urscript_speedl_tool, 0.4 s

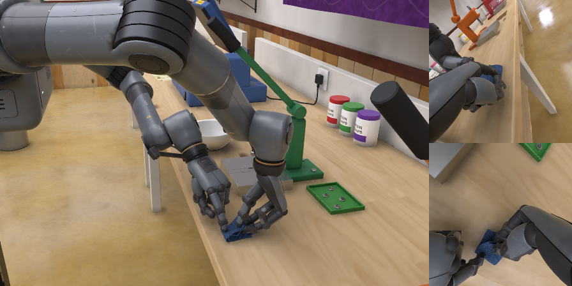R 70 499 758, -62 77 -15, 75 64 15, 0, tips 16 35 124, 24 50 125, 6 48 125, -14 43 56. L -8 519 816, 7 99 -9, -63 12 76, 0, tips 35 -77 94, 30 -111 120, 6 -40 65, -13 -37 60. Camera 524, 0 38 93, 100 0 0

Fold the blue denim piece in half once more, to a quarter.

speedl(in_tool([-0.004, -0.004, -0.005, -0.24, 0.04, 0.00]), a=5) # right
rq_move(255) # right
set_thumb([-0.003, -0.033, 0.008]) # right
set_index([0.005, 0.039, 0.009]) # right
set_middle([0.000, 0.034, 0.006]) # right
set_ring([0.000, -0.001, 0.012]) # right
speedl(in_tool([0.001, 0.000, 0.002, 0.00, 0.00, 0.00]), a=5) # left
rq_move(255) # left
set_thumb([0.000, 0.000, 0.000]) # left
set_index([0.000, 0.003, -0.001]) # left
set_middle([0.000, 0.000, 0.000]) # left
set_ring([0.000, 0.000, 0.000]) # left
